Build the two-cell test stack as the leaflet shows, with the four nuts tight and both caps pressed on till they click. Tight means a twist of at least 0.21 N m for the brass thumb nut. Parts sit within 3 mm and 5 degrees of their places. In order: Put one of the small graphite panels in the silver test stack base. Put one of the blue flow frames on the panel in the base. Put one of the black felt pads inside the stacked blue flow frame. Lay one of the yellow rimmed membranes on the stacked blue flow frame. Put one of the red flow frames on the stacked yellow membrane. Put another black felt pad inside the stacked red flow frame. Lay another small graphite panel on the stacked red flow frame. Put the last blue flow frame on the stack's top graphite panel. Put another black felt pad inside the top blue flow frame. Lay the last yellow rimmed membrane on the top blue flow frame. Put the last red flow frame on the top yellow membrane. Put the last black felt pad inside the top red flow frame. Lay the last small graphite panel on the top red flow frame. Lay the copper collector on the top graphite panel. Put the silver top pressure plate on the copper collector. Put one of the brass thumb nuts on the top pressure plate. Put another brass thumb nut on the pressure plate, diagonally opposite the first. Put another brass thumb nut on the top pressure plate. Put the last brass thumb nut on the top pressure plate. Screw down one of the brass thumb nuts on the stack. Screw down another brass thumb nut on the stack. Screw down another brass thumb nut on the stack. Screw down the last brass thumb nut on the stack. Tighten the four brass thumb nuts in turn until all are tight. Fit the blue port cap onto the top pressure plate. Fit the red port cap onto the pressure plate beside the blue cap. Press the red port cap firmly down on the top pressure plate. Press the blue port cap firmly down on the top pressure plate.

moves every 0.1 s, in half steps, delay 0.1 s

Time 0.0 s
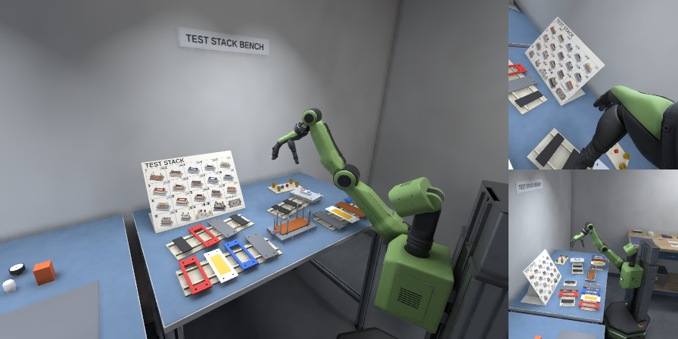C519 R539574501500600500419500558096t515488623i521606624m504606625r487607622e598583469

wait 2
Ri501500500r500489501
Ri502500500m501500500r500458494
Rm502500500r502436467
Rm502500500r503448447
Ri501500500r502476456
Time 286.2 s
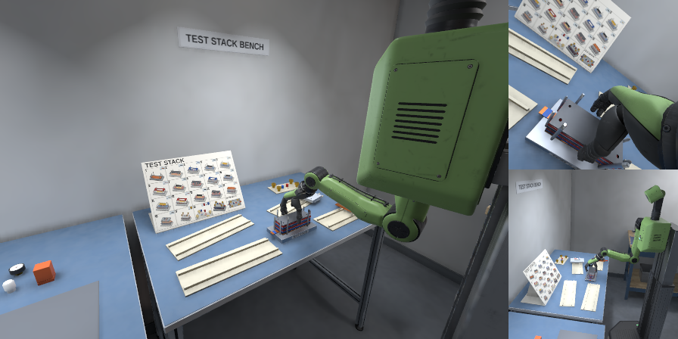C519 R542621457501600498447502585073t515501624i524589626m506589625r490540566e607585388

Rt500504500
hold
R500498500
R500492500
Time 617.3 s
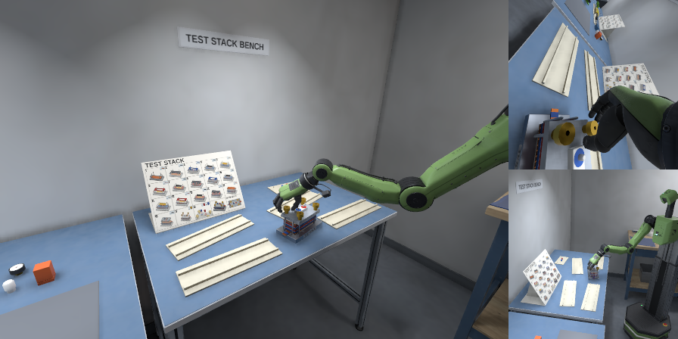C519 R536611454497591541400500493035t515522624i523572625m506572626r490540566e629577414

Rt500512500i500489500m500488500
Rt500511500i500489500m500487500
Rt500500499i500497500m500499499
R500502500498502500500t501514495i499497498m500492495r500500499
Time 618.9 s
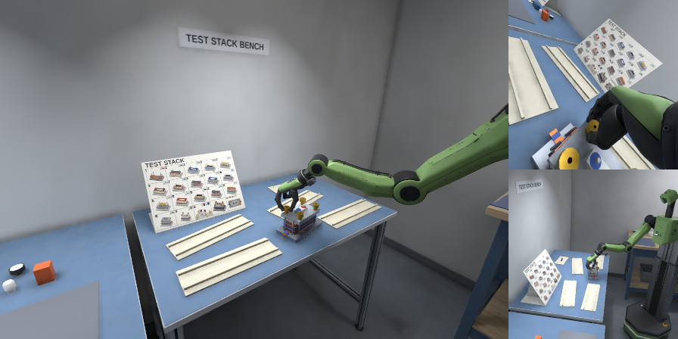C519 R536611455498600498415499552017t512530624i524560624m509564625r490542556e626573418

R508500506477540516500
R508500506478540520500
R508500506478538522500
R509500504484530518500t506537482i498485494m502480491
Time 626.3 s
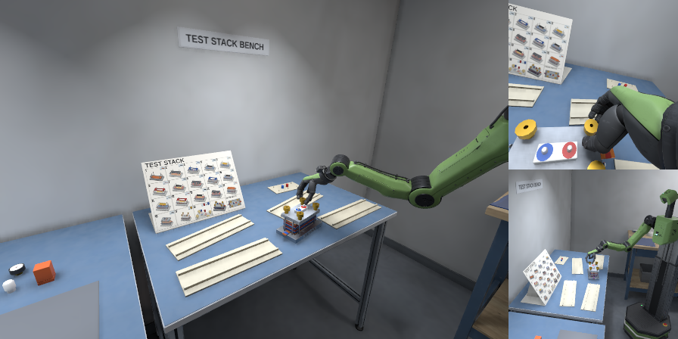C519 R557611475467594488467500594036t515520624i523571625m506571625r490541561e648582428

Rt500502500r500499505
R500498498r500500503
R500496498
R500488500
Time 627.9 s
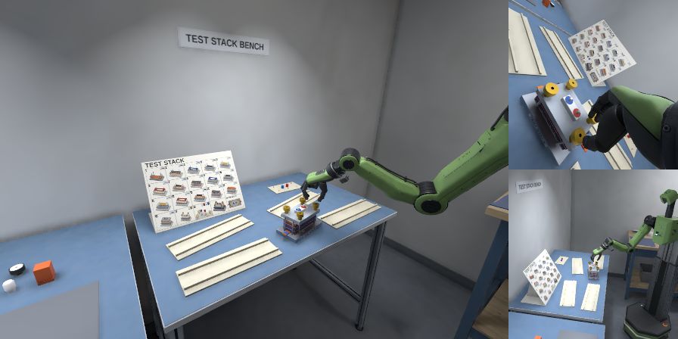C519 R566604464505596528406495534035t515522624i524572625m506572625r490540566e651585422

R508528484515470486500
R506536490508484492500
R501530498
R500518500
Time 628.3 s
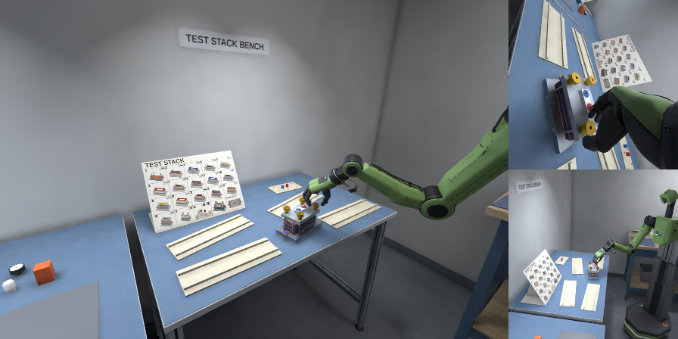C519 R567610462507593537402500519035t515522624i524572625m506572625r490540566e653587419

R500508498500500500500
hold
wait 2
Rt500508500i500492500m500491500
R500502500498502499500t500512500i500488500m500488500
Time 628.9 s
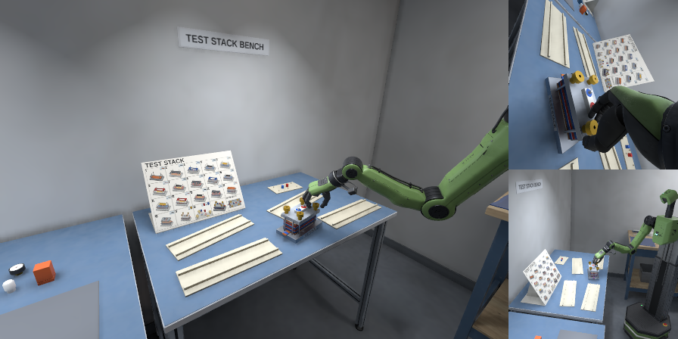C519 R567611462507593536402500519035t515522624i524571625m506572625r490540566e654588419

Ri500488500m500487500
R500500500t500504500i500494500m500499499
Rt501514496i499494498m499493496r500500499
R502502501498502500500t503529488i498488494m499486492r500500497
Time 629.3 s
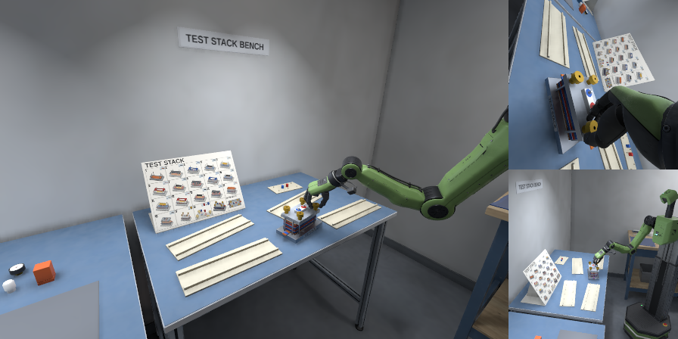C519 R567611462508593536402501520021t515527625i524562626m506565626r490540566e653587419

R500500502494508501500t504535484i497485493m499482491
R499498502490514502500t503527489i497487495m500485493r500500497
R499498504483526506500t504530488i497486495m499483493r500500497
R499496506478536509500t505533485i497484494m499481492
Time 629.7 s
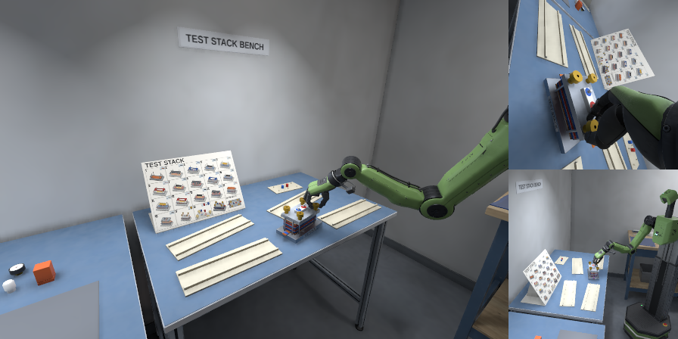C519 R567612462509595530404501528019t514530624i524562625m506564625r490540563e652587420

R500496508476540510500t507538482i497483493m499480491r500500497
R500496508478540511500r500501497
R502496508478540513500t510538482
R504496509479542515500t512538482r500501497
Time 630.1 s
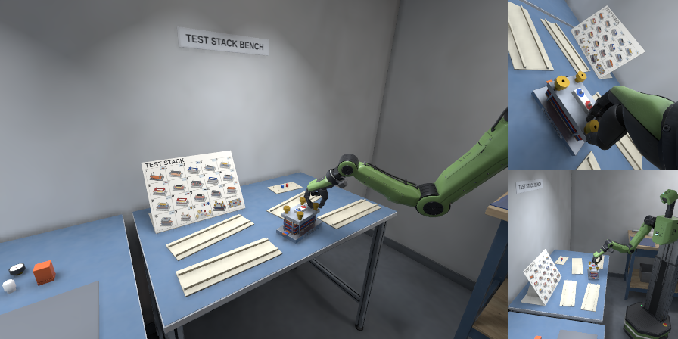C519 R567612462507599510416501554017t509530624i524560624m506564625r490541559e651585422

R504496509481542517500
R506498509482542519500t516538482r500501498
R508498506482540521500
R508498506483540523500t519537482r500502499
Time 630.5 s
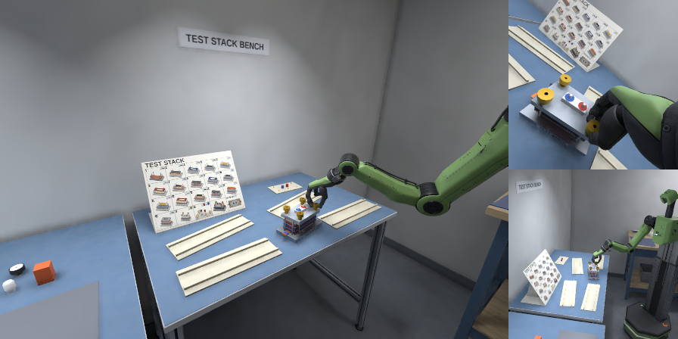C519 R567611462494600495436500576016t506531623i524560624m506564625r490542556e653586423

R508500506483540525500
R510500506484536526500t522537482i496484493m498479490
R509500504487530524500
R507500503490520519500t525536482i496482492m499478489
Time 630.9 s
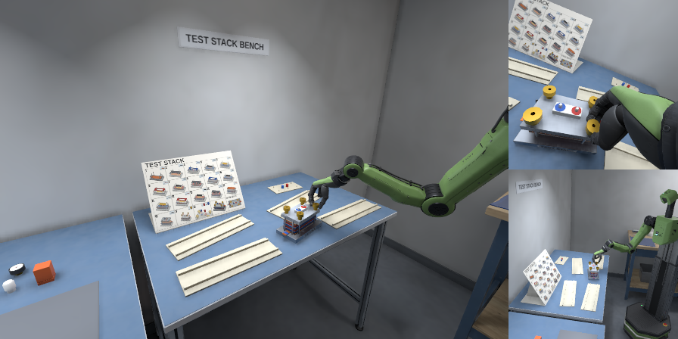C519 R568611462474596488458500591014t504533622i525561625m504563625r490543556e659588423

R503500503495512512500i496479491m503482491
hold
Ri494477490
Rt523532484i492476489
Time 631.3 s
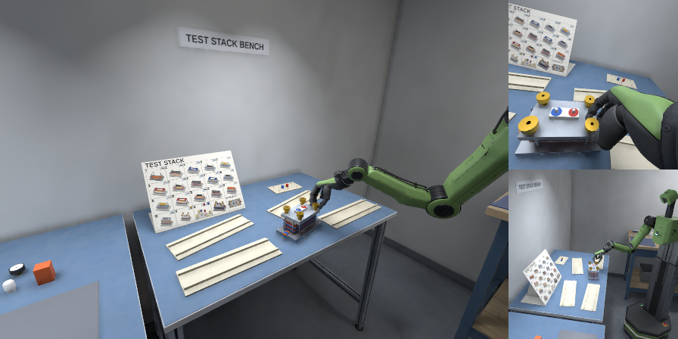C519 R569612462467594487464501593012t506535621i529562625m506562625r490543556e661588423

Rt515525490i492480491m499485493
Rt507509498i500491497m499495498
R493498497t499500500i509498500m499502501
Rt499499500i505500500m500504501
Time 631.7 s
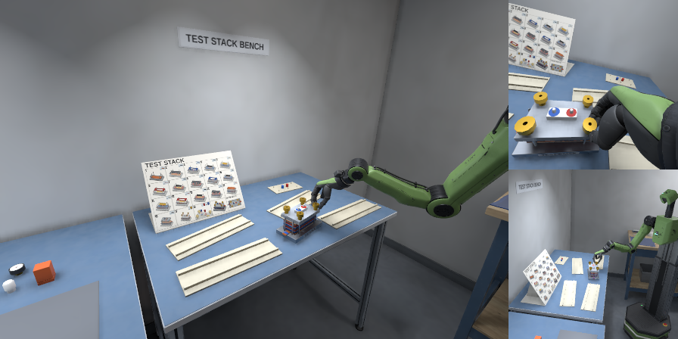C519 R569612463467593487465501594014t507533622i525564626m506560624r490543556e661588423

Rt499498499i503502499m500505500
Rt501497499i502503499m500505499
Rt507490502i499509500m500510500r500498504
R498498500t511489502i498507500m500510500r500497506
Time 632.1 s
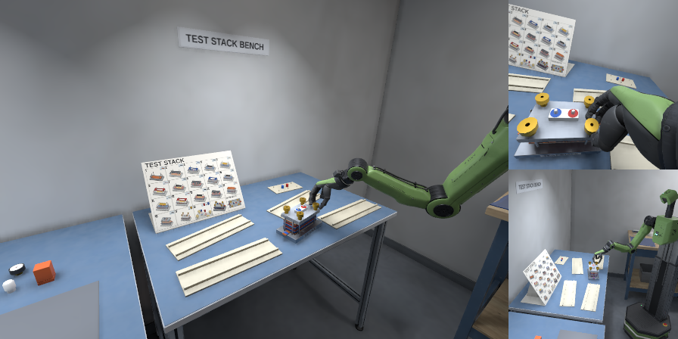C519 R568611463467593487465501593022t504530621i529566625m506567624r490543556e661588423

Rt512490503i497504500m500505501r500498507
Rt505497501i497501500m500499500r500499506
Ri497500500m500498500r500500504
R502498500t499502500r500500503
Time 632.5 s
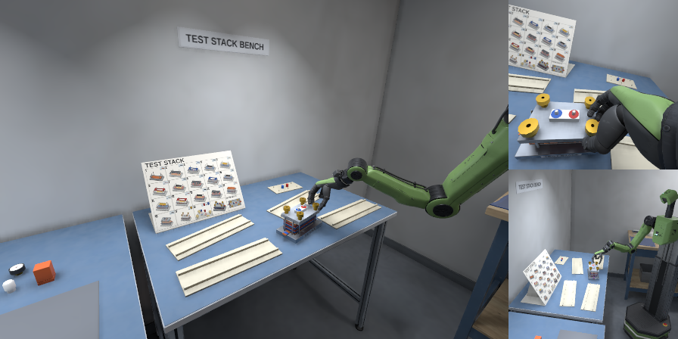C519 R568611463467593487464501593038t516520624i525572625m506573625r490540564e661588423

R500494500
R500484500501500498500
R498472499503496495500
R485468489512478489500
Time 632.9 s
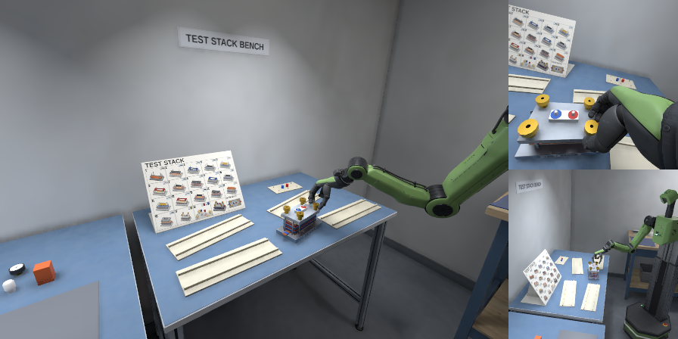C519 R568609463468594487464500593036t515521624i524572625m506572625r490541566e660587424

R472472478521460485500
R468482470524450482500
R465492467526446481500
R465498467529446483500
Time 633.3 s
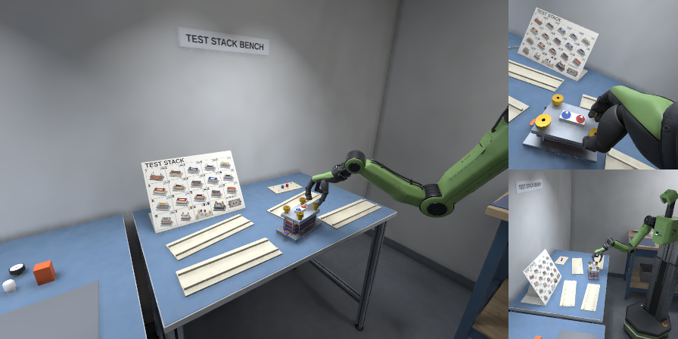C519 R563604458482598494438493578036t515521624i524572625m506572625r490541566e652586421

R467498467529444483500
R467500467529446483500
R467500465531446482500
R469500464531446482500
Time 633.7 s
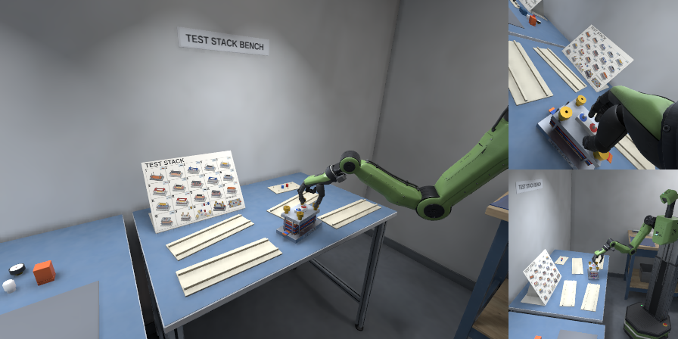C519 R556604452494599512411489544036t515521624i524572625m506572625r490541566e645586415

R469502464531446484500
R469504464531446484500
R471508466529448485500
R478518474522462489500
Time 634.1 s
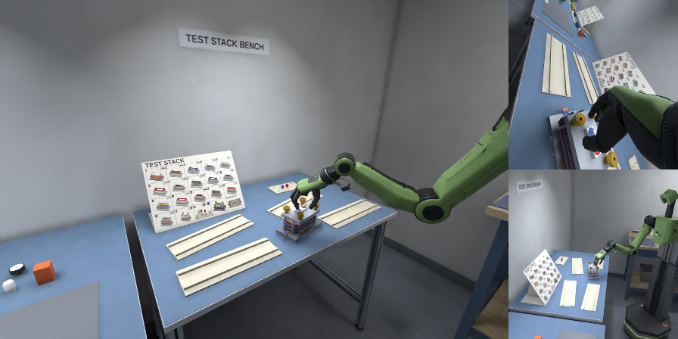C519 R550604446497594533400496503036t515521624i524572625m506572625r490541566e639585409

R488532482513476495500
R496534491506488499500
R499526496502496500500
R500512500
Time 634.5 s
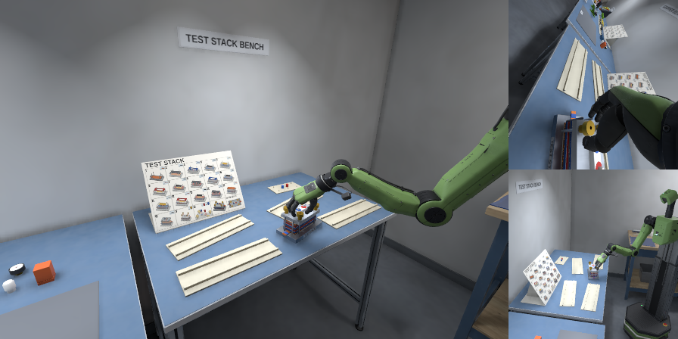C519 R547610443495591541401500487036t515521624i524572625m506572625r490541566e639585406

hold
R500500500
hold
Rt500503500i500496500m500496500
Rt500511500i500489500m500489500
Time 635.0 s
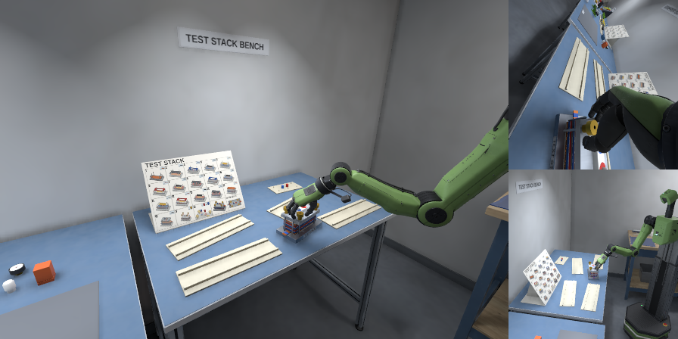C519 R547611443495591541401500487035t515522624i524572625m506572625r490541566e639585406

R500500500498502500500i500489500m500489500
Rt500511500i500489500m500489500
Rt501506498i499499499m500498498
R500502500498502500500t502521492i498492496m500492495r500500498
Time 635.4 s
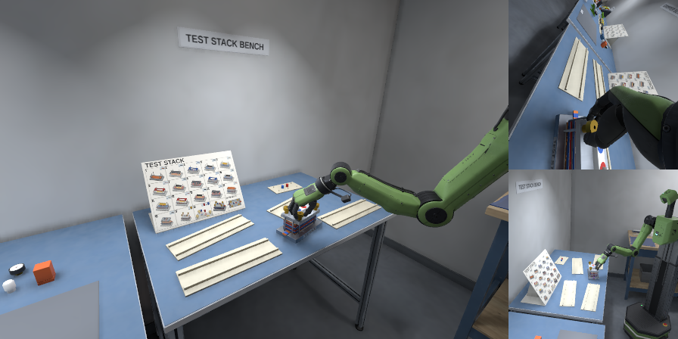C519 R547611443495592540401500488021t515527625i524563626m506564626r490541566e639585406

R500502502t504535484i497486493m499485491r500500497
R499498502494506499500t504537482i497483493m499483491
R497498503489512498500t504537483i497482493m499481491r500500497
R495496503482524500500i497481493r500500497
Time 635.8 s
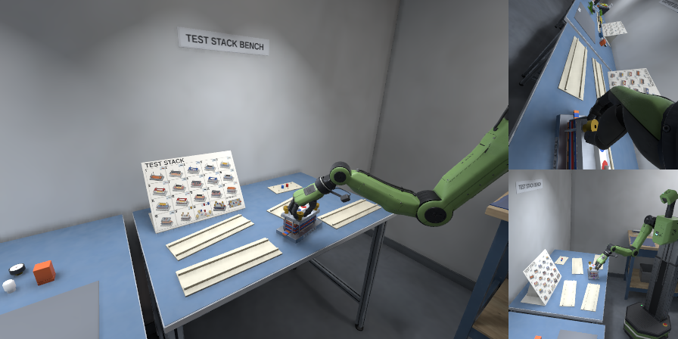C519 R548612443498593536400500493018t516530624i523563624m506564624r490541563e639585407

R495496505474534502500t504536483
R497496507472538503500i498482494r500500497
R497496507472538504500
R497498507473540506500
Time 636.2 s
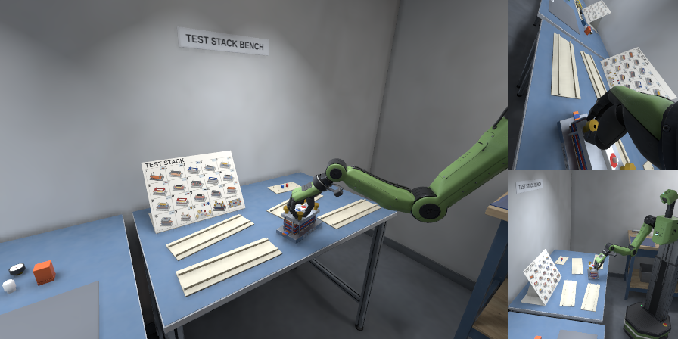C519 R547611443503599516402500519018t515530624i525561625m507563624r490541559e636583410

R499498506475540508500i496484493r500501498
R502498508475540508500
R502498508476540510500
R504498507477540514500m499482493r500501498
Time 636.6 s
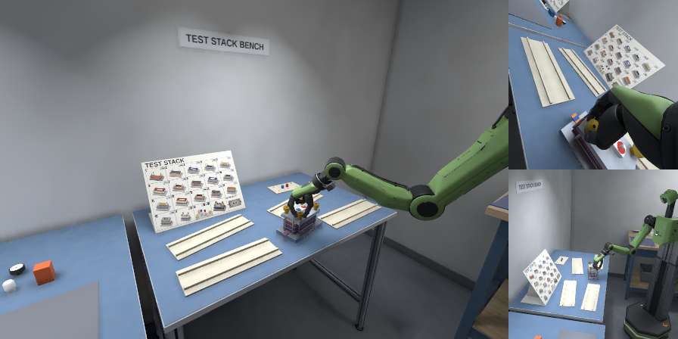C519 R547611443499600497412500547018t515529624i523561625m507563624r490542557e637582412

R506498507477540516500
R506500507477540518500
R505500505478538520500
R505500505483530516500
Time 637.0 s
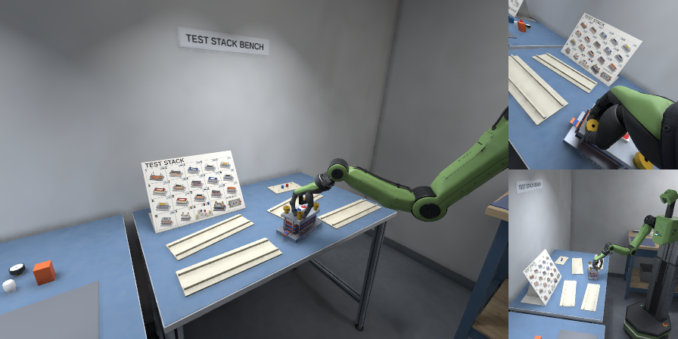C519 R547611444483597483429500570018t515529624i523561625m508563624r490542556e641585412

R505500505489522513500
R505500503494512508500
hold
hold
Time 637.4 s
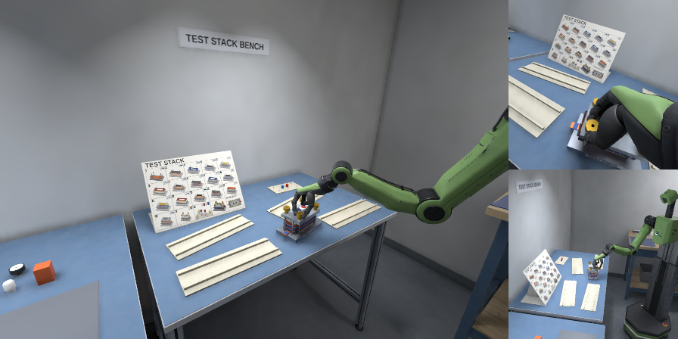C519 R547611444475595480436500577018t515529624i523561625m508563624r490543556e643586412

Rt504529489i499488495m498486495r500501500
Rt501510498i500496499m499495499r500501500
Rt500499500i500501500m500501500r500499500
Rt500498500i499502500m500502500r500499500
Rt500498499i499503500m501503500
Rt499497499i499504500m501504500
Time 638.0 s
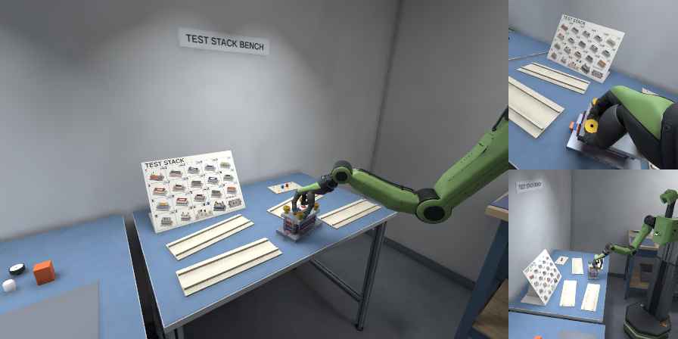C519 R548611444475595480437500577024t515526624i523564625m508565624r490542556e643586412

Rt499494500i500509500m500507501r500499504
R500500498i500509500m499505501r500499506
Rt500497501i501505500m498503501r500500507
Rt501500500r500499506
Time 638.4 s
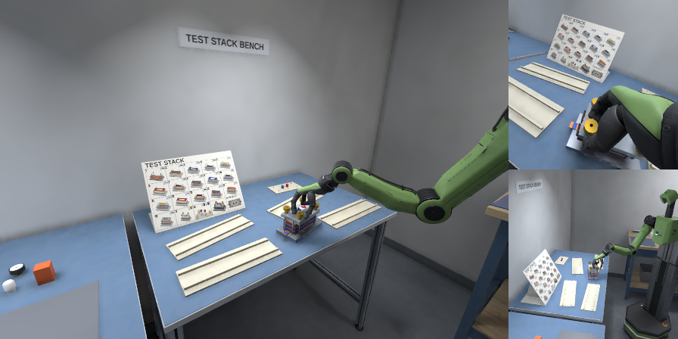C519 R548611444475595480436500577037t514520624i523573625m507571625r490541561e643586412

Rr500499504
R500498500i500499500r500499503
R500492500
R500480500
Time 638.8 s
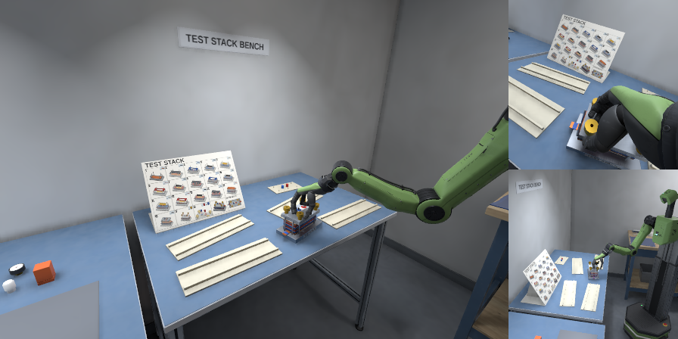C519 R548610444475595480436500577036t515521624i524572625m507572626r490540566e643586412

R499468502504496499500
R489470507517478492500
R478476513532460486500
R473486517541448482500
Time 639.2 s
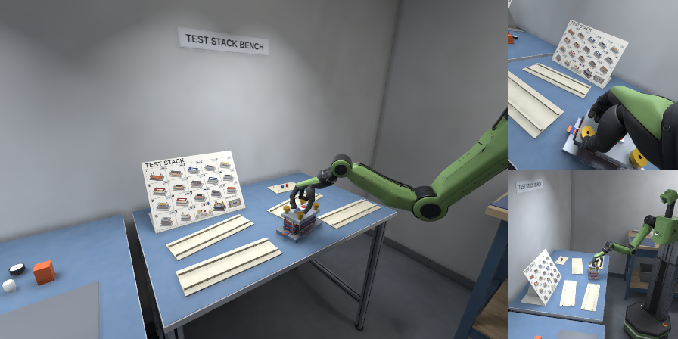C519 R546605446483598488425495566035t515521624i524572625m507572626r490540566e639583413

R473494517543446482500
R473498517543446482500
R475502516543446482500
R475502516543446482500
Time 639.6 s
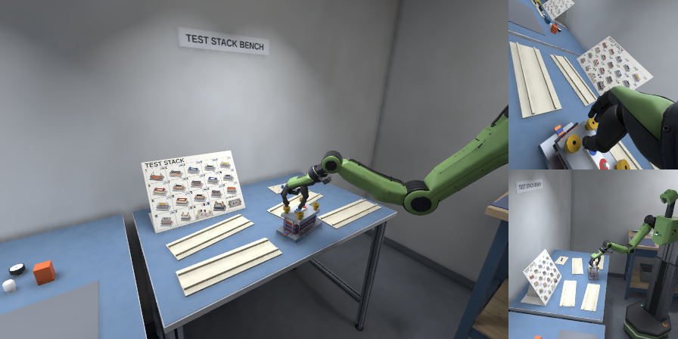C519 R540604451496599516404492528035t515521624i524572625m507572626r490540566e632579414

R477506516541448484500
R480520513534458486500
R488532509522470491500
R495532503511486495500
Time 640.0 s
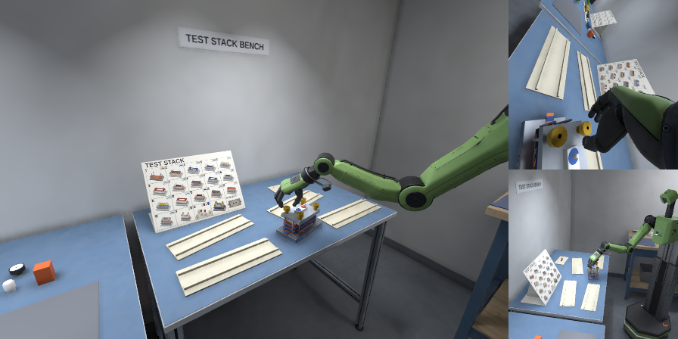C519 R536608455498592540400499496035t515521624i524572625m507572626r490540566e628576414

R498526500504496499500
R500516498
R501506498500500500500
hold
